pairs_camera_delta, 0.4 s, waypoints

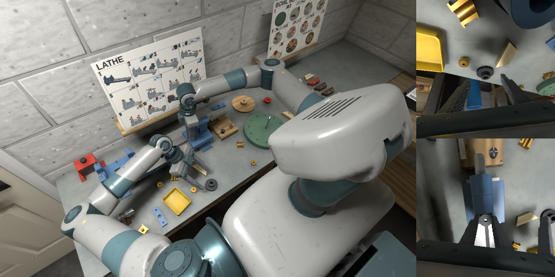R -84 -17 1029, -1 58 81, 37 76 -53, 33. L -18 172 939, 61 58 54, 26 -79 56, 80. Base. Camera 926, 1 -58 -82

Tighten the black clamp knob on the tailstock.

R: position x=+0 y=+0 z=+0 rotation rx=-0.2 ry=+7.4 rz=+10.5 grip=-33 | L: position x=+0 y=+0 z=+0 rotation rx=+0.0 ry=-0.1 rz=+0.0 | base forward=+0 left=+0 turn_left=+0.0
